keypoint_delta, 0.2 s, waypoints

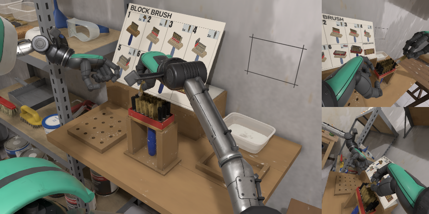R -48 385 737, -28 84 47, -26 -53 81, 5, tips 15 38 124, 24 56 125, 6 59 126, -10 42 56, -22 41 51. L -159 446 833, 50 66 -55, -79 9 -61, 22, tips 16 -21 107, 17 -73 108, 6 -43 74, -10 -40 66, -22 -39 60. Base. Camera 692, -1 53 85, 100 1 0

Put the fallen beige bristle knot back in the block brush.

R491501508527513481527523475t499511496i499497499m500492497r500500500l500500500 L500500500t500500500i500501500m500500499r500499499l500500500
